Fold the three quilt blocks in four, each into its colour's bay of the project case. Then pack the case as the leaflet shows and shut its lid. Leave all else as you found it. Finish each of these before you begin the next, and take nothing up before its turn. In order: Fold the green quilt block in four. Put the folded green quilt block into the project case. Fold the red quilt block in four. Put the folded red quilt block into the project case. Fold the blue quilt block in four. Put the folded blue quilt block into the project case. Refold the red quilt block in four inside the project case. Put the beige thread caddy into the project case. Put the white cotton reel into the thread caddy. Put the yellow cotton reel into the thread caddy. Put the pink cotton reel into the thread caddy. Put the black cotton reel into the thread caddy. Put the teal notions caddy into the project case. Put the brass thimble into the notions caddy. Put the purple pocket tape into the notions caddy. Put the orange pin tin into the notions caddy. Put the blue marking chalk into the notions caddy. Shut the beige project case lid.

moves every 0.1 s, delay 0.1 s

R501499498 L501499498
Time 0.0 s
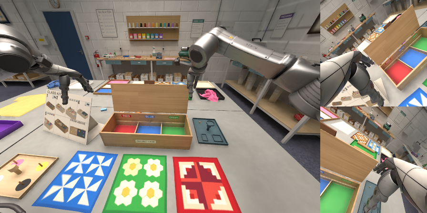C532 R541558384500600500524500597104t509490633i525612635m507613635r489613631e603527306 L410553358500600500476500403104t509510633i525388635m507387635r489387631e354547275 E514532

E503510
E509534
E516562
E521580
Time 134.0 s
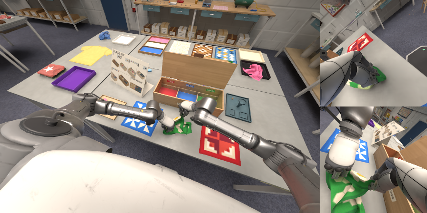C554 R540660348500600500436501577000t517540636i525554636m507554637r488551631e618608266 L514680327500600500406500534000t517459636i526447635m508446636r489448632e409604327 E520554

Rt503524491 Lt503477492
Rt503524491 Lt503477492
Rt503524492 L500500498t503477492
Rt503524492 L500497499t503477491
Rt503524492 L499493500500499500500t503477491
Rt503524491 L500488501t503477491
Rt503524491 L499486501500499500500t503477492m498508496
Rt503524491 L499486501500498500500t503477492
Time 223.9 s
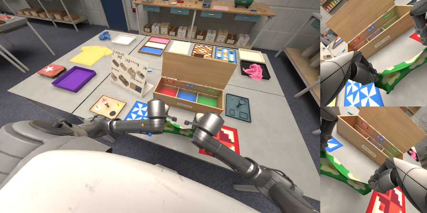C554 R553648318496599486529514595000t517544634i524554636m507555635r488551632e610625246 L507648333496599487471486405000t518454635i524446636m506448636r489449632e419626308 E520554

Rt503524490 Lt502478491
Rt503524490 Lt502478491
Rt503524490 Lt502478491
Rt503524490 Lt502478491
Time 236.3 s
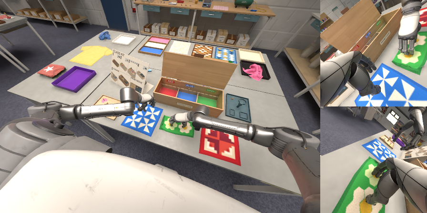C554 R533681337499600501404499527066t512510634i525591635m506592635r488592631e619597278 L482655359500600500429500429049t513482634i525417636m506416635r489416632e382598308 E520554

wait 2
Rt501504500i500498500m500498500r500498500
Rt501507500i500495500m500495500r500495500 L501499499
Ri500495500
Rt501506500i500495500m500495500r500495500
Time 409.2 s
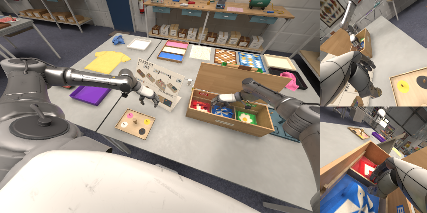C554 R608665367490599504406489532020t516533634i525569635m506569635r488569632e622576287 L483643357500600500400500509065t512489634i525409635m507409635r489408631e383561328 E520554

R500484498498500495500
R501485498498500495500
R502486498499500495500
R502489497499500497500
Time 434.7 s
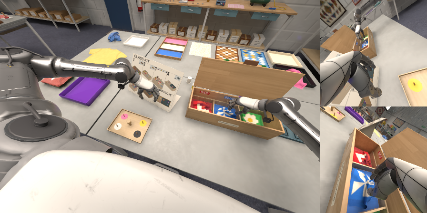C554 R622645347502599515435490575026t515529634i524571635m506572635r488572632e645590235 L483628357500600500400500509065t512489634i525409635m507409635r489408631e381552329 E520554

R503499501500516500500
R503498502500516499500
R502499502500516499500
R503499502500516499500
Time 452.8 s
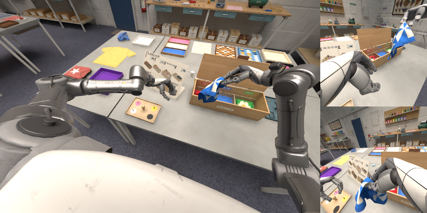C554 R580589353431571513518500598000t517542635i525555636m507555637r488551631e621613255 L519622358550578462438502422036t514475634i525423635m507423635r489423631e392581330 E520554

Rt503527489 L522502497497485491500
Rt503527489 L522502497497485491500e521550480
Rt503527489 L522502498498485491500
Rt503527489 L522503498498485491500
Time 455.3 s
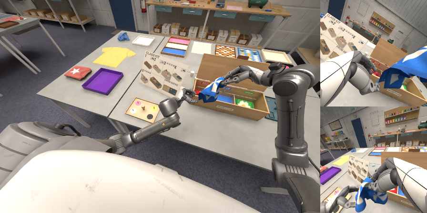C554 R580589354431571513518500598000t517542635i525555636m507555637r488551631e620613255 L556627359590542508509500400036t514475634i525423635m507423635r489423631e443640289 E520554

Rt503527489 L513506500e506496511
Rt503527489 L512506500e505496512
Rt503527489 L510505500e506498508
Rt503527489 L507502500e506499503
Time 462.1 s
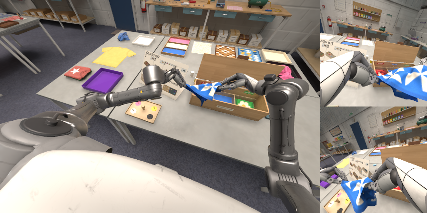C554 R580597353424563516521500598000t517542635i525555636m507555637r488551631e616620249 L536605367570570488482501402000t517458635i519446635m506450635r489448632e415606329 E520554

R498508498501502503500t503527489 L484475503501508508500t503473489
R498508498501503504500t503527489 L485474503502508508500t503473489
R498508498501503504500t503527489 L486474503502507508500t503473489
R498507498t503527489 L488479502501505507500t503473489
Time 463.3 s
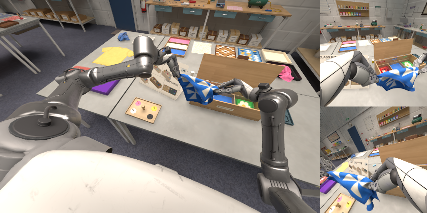C554 R579603352421557521526500597000t517542635i525555636m507555637r488551631e610626243 L526591369554582481467500406000t517458635i519446635m506450635r489448632e406580340 E520554

Rt503527489 L501499498t503473489
Rt503527489 Lt503473489
Rt503527489 Lt503473489
Rt503527489 Lt503473489
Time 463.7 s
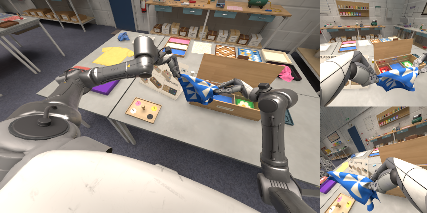C554 R579603352421557521526500597000t517542635i525555636m507555637r488551631e610626243 L526591369554582481467500406000t517458635i519446635m506450635r489448632e407581340 E520554

Rt503527489 Lt503473489
Rt503527489 Lt503473489
Rt503527489 Lt503473489
Rt503527489 Lt503473489
Rt503527489 Lt503473489
Rt503527489 Lt503473489
Rt503527489 Lt503473489
Rt503527489 Lt503473489
Rt503527489 Lt503473489
Rt503527489 Lt503473489
Rt503527489 Lt503473489
Rt503527489 Lt503473489
Rt503527489 Lt503473489
Rt503527489 Lt503473489
R497501500t503527489 Lt503473489
R493504501t503527489 L500498499500500501500t503473489
R489508502t503527489 L500497499501500503500t503473489
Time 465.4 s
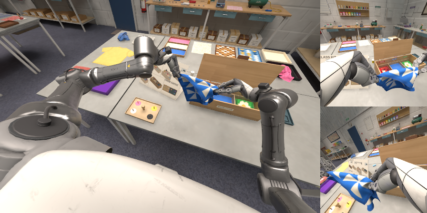C554 R578603352421557521526500597000t517542635i525555636m507555637r488551631e610626243 L526591369554582481467500406000t517458635i519446635m506450635r489448632e407581340 E520554

R486512504t503527489 L500497499501501503500t503473489
R484513505t503527489 L501496498501501503500t503473489
R485514504t503527489 L501496498501500504500t503473489
R486514504t503527489 L502495498502500504500t503473489
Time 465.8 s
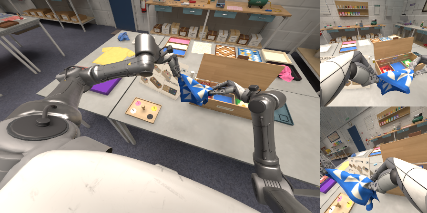C554 R573608354421557521526500597000t517542635i525555636m507555637r488551631e606629244 L526590369551584481466500406000t517458635i519446635m506450635r489448632e408578342 E520554

R486515503t503527489 L502495498502500504500t503473489
R487516503500501500500t503527489 L503495497501500504500t503473489
R486516503t503527489 L505494497501500504500t503473489
R487516503500502500500t503527489 L507494496502500503500t503473489
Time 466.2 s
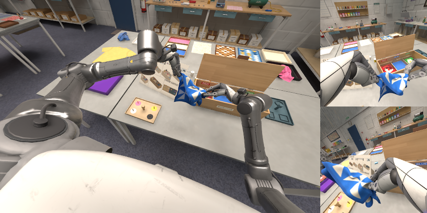C554 R567615356421557521526500597000t517542635i525555636m507555637r488551631e600631243 L527588369546587483466500406000t517458635i519446635m506451635r489448632e411575344 E520554

R488516503t503527489 L509493496502500503500t503473489e513491508
R490515502500502500500t503527489 L508494496501500504500t503473489
R492512501t503527489 L507495496501500503500t503473489
R495508500t503527489 L505497497t503473489
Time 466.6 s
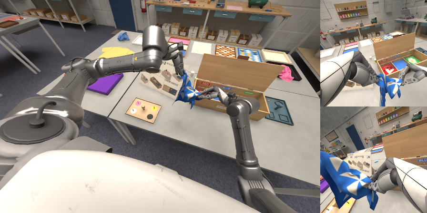C554 R562622358421557523528501596000t517542635i525555636m507555637r488551631e595634242 L530586368541590485466500406000t517458635i519447635m506451635r489448632e416572347 E520554

Rt503527489 L502497498t503473489
Rt503527489 Lt503473489
Rt503527489 Lt503473489
Rt503527489 Lt503473489
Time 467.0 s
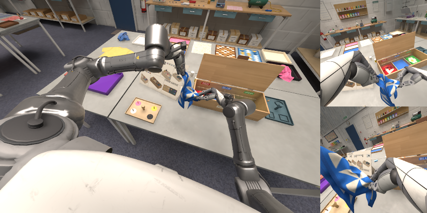C554 R560624359421557523529501596000t517542635i525555636m507555637r488551631e593635242 L531585367540591486466500406000t517458635i519447635m506451635r489448632e418571348 E520554

R500499499t503527489 Lt503473489
Rt503527489 Lt503473489
Rt503527489 Lt503473489
R501498499t503526490i497487495m498490495r500501500 Lt503473489
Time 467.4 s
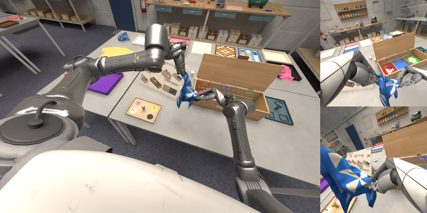C554 R560624359421557523529501596000t517542635i525555636m507555637r488551631e593635242 L531585367540590486466500406000t517458635i519447635m506451635r489448632e418571348 E520554

R504497497t501513494i499497498m499500497r500509501 Lt503473489
R508496496t498493499i500515501m500515499r500523502 Lt503473489
R511495494500501500500t497481499i500521500m500521499r500523500 Lt503473489
R513494493t496478500i500521499m500517499 Lt503473489
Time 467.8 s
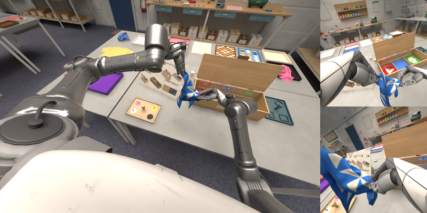C554 R562624358421557523529501596000t517543634i525559636m507559636r488562632e594635241 L531585367540590486466500406000t517458635i519447635m506451635r489448632e418571348 E520554

R514494493501501500500t498486500i500511499m500511500r500508499e505499497 Lt503473489
R514495493501501500500t499496500m500505500 Lt503473489
R513495493500501500500 Lt503473489
R514495493500502500500 Lt503473489
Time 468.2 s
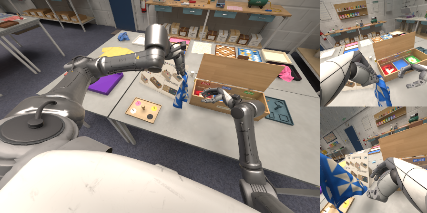C554 R568622356422557525531500595040t514522634i525579635m507578635r488579632e597634239 L531585367540590486466500406000t517458635i519447635m506451635r489448632e418571348 E520554

R514495493 Lt503473489
R514496492500501500500 Lt503473489
R515496492 Lt503473489
R514497493500501500500 Lt503473489
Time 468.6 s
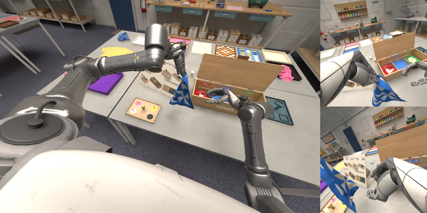C554 R574620353422557527533500595040t514523634i525579635m507579635r488579632e600634236 L531585367540590486466500406000t517458635i519447635m506451635r489448632e418571348 E520554

R511498494500501500500 Lt503473489
R508499495 Lt503473489
Lt503473489
Lt503473489
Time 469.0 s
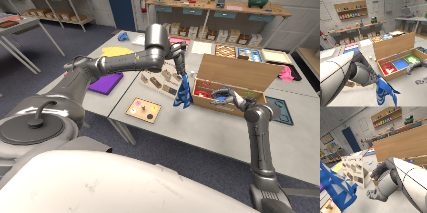C554 R579619351423557528534500594040t514523634i525579635m507579635r488579632e603633234 L531585367540590486467500406000t517458635i519447635m506451635r489448632e418571348 E520554

Lt503473489
Lt503473489
Lt503473489
Lt503473489
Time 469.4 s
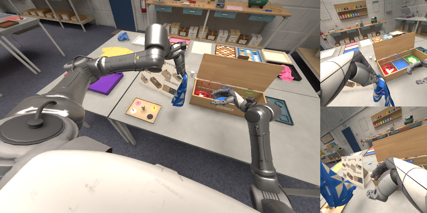C554 R579619351423557528534500594040t514523634i525579635m507579635r488579632e603633234 L531585367540590486467500406000t517458635i519447635m506451635r489448632e418571348 E520554

Lt503473489
Lt503473489
Lt503473489
Lt503473489
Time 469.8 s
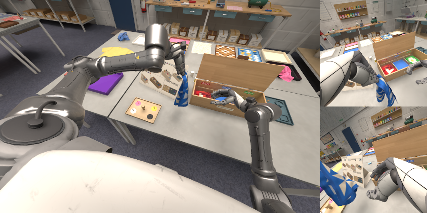C554 R579619351423557528534500594040t514523634i525579635m507579635r488579632e603633234 L531585367540590486466500406000t517458635i519447635m506451635r489448632e418571348 E520554

Lt503473489
Lt503473489
Lt503473489
Lt503473489
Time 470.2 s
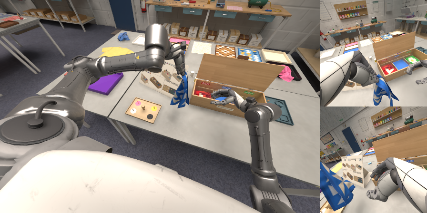C554 R579619351423557528534500594040t514523634i525579635m507579635r488579632e603633234 L531585367540590486466500406000t517458635i519447635m506451635r489448632e418571348 E520554

Lt503473489
Lt503473489
Lt503473489
Lt503473489
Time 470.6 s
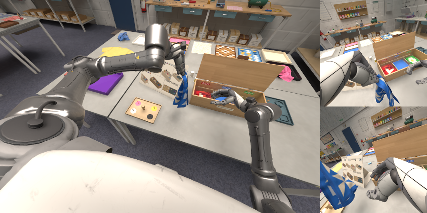C554 R579619351423557528534500594040t514523634i525579635m507579635r488579632e603633234 L531585367540590486466500406000t517458635i519447635m506451635r489448632e418571348 E520554

Lt503473489
Lt503473489
Lt503473489
Lt503473489
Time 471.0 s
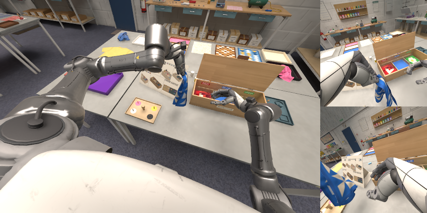C554 R579619351423557528534500594040t514523634i525579635m507579635r488579632e603633234 L531585367540590486466500406000t517458635i519447635m506451635r489448632e418571348 E520554

Lt503473489
Lt503473489
Lt503473489
Lt503473489
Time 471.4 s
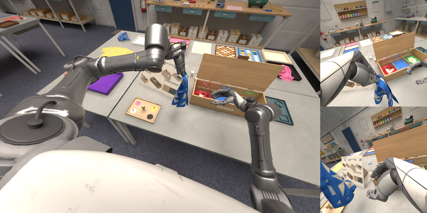C554 R579619351423557528534500594040t514523634i525579635m507579635r488579632e603633234 L531585367540590486466500406000t517458635i519447635m506451635r489448632e418571348 E520554

Lt503473489
Lt503473489
Lt503473489
Lt503473489
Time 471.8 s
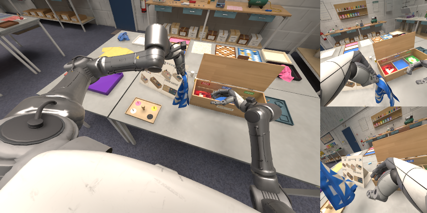C554 R579619351423557528534500594040t514523634i525579635m507579635r488579632e603633234 L531585367540590486466500406000t517458635i519447635m506451635r489448632e418571348 E520554

Lt503473489
Lt503473489
Lt503473489
Lt503473489
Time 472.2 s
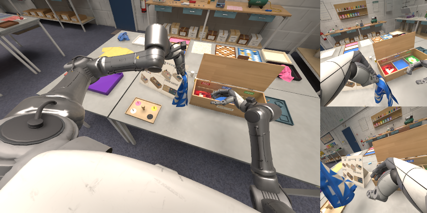C554 R579619351423557528534500594040t514523634i525579635m507579635r488579632e603633234 L531585367540590486466500406000t517458635i519447635m506451635r489448632e418571348 E520554

Lt503473489
Lt503473489
Lt503473489
Lt503473489
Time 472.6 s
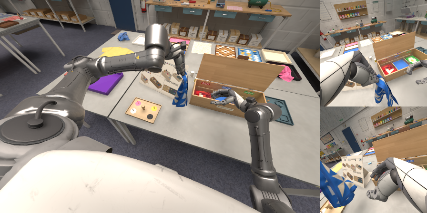C554 R579619351423557528534500594040t514523634i525579635m507579635r488579632e603633234 L531585367540590486466500406000t517458635i519447635m506451635r489448632e418571348 E520554

Lt503473489
Lt503473489
Lt503473489
Lt503473489
Re505497500 Lt503473489
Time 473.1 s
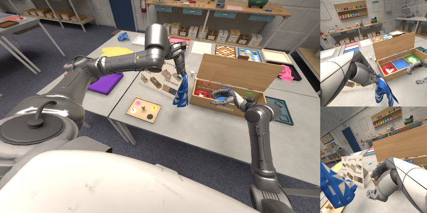C554 R579619351423557528534500594040t514523634i525579635m507579635r488579632e603633234 L531585367540590486466500406000t517458635i519447635m506451635r489448632e418571348 E520554

Re524488494 Lt503473489
R500498499e542477490 Lt503473489
Re548469490 Lt503473489
Re545466492 Lt503473489
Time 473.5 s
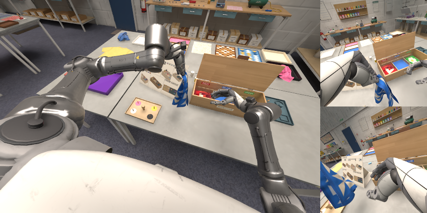C554 R579619351423558528534500594040t514523634i525579635m507579635r488579632e612628231 L531585367540590486466500406000t517458635i519446635m506451635r489448632e418571348 E520554

Re542464495 Lt503473489
Re539462498 Lt503473489
Re535461501 Lt503473489
Re531461503 Lt503473489
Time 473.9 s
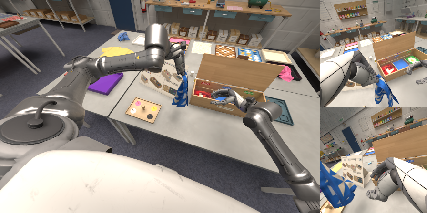C554 R579619351423557528534500594040t514523634i525579635m506579635r488579632e630613228 L531585367540591486466500406000t517458635i519446635m506451635r489448632e418571348 E520554

Re526463505 Lt503473489
Re522464507 Lt503473489
Re519466508 Lt503473489
Re516468509 Lt503473489
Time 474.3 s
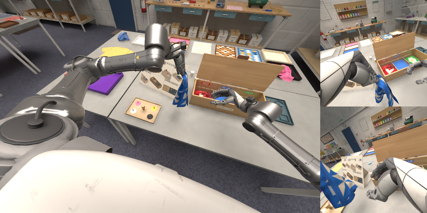C554 R579619351423557528534500594040t514523634i525579635m506579635r488579632e641597229 L531585367540591486467500406000t517458635i519446635m506451635r489448632e418571348 E520554

Re513471509 Lt503473489
Re511473510 Lt503473489
Re509475510 Lt503473489
R497500496500502500500t501504500i500496500m500496500r500496500e503490504 Lt503473489
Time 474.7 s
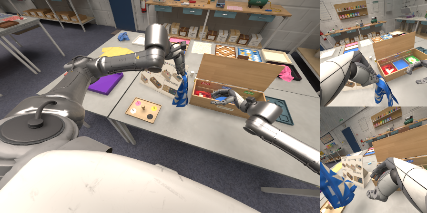C554 R579619351423557528534500594040t514523634i525579635m506579635r488579632e647585232 L531585367540591486467500406000t517458635i519446635m506451635r489448632e418571348 E520554

R493500492500506501500t501506499i500497499m500499499e495514493 Lt503473489
R488500487501510502500t501516497i499492499m500496499e488533485 Lt503473489
R484501484502513502500t499500500i500501500m500500501 Lt503473489
R483501484502515502500t500506499i500496500m500497500 Lt503473489
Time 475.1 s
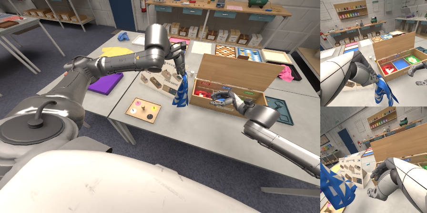C554 R577619348425556534542500591029t515530633i525574635m506576635r488576632e646588229 L531585367540591486466500406000t517458635i519446635m506451635r489448632e418571348 E520554

R482501485502516503500t499493501i500502500m500499500 Lt503473489
R481502486502516503500 Lt503473489
R480502488502516502500 Lt503473489
R480502489502516502500i500501501 Lt503473489
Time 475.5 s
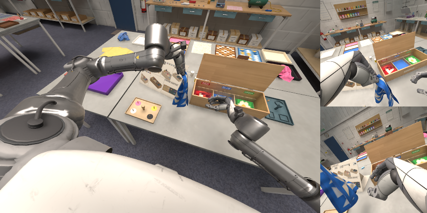C554 R571620343433553552561500579029t515529634i524574635m506574635r488575632e634609222 L531585367540591486466500406000t517458635i519446635m506451635r489448632e418571348 E520554

R480503490502516502500e457540498 Lt503473489
R479503491502516502500e454537500 Lt503473489
R478504493502516502500e450535502 Lt503473489
R477505495503516502500e447533503 Lt503473489
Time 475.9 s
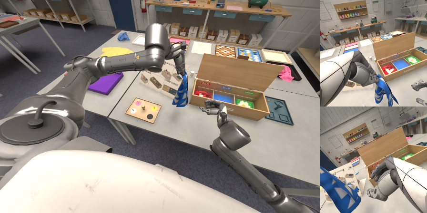C554 R563621339446549568578500563032t515527634i524575636m506574635r488575632e616626220 L531585367540591486466500406000t517458635i519446635m506451635r489448632e418571348 E520554

R476505496503516502500 Lt503473489
R476506497502516501500 Lt503473489
R475507498502516501500 Lt503473489
R477506500502514501500e453514508 Lt503473489
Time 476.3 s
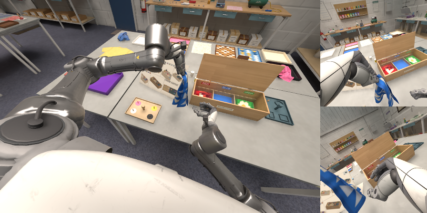C554 R555623338462545581591500543032t515527634i524575636m506574635r488575632e594638221 L531585367540591486466500406000t517458635i519446635m506451635r489448632e418571348 E520554

R481505501502511501500e465508509 Lt503473489
R489503501501507501500 Lt503473489
R495501499 Lt503473489
Lt503473489
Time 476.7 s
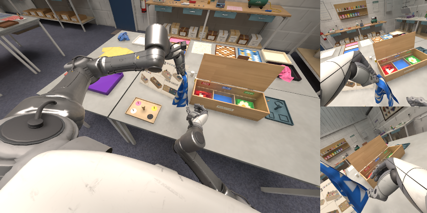C554 R548625339476543587596500527032t515527634i524575636m506574635r488575632e578643223 L531585368540590486467500406000t517458635i519446635m506451635r489448632e418571348 E520554

R500499499501500500500 Lt503473489
Lt503473489
R500499499500500500500 Lt503473489
R500500500 Lt503473489
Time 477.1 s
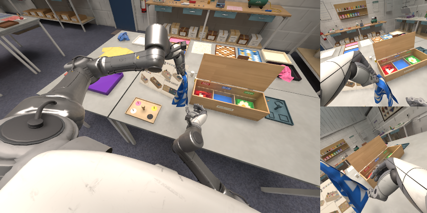C554 R547625339476542588597500526032t515527634i524575636m506574635r488575632e577643224 L531585368540590486466500406000t517458635i519446635m506451635r489448632e418571348 E520554

R499501503 Lt503473489
R498503507 Lt503473489
R497504510 Lt503473489
R496505511 Lt503473489
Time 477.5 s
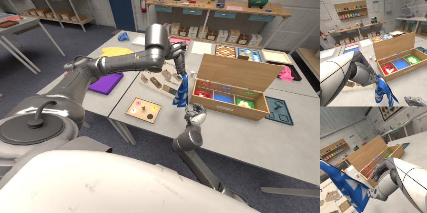C554 R546626341476542587597500526032t515527634i524575636m506574635r488575632e576643225 L531585368540590486467500406000t517458635i519446635m506451635r489448632e418571348 E520554

R496505511 Lt503473489
R496505511 Lt503473489
R496505511 Lt503473489
R497504510e499499512 Lt503473489
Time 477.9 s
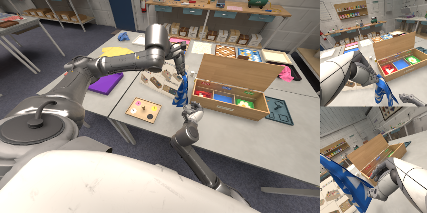C554 R545628346476542587596500526032t515527634i524575636m506574635r488575632e574643229 L531585367540590486467500406000t517458635i519446635m506451635r489448632e418571348 E520554

R498503507e501499510 Lt503473489
R499502504 Lt503473489
Lt503473489
Lt503473489
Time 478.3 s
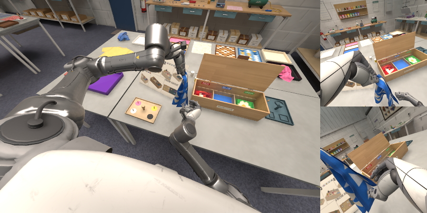C554 R543630350476542587597500526032t515527634i524575636m506574635r488575632e574642232 L531585367540590486467500406000t517458635i519446635m506451635r489448632e418571348 E520554

Lt503473489
Lt503473489
Lt503473489
Lt503473489
Lt503473489
Lt503473489
Lt503473489
Lt503473489
Lt503473489
Rt500501500i500497499m500499500r500498500 Lt503473489
Rt501504500i500494499m500496500r500494500 Lt503473489
Ri500495500 Lt503473489
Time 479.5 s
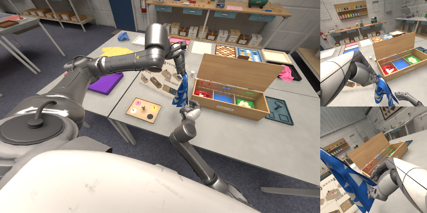C554 R543630350476542587596500526030t515527634i524573635m506574635r488574632e574642232 L531585367540590486466500406000t517458635i519446635m506451635r489448632e418571348 E520554

Rt501503500i500497500m500496500r500494500 Lt503473489
Rt500503500i500496500m500496500r500494500 Lt503473489
Ri500496500m500496500r500494500 Lt503473489
Rt500503500i500496500m500496500r500494500 Lt503473489
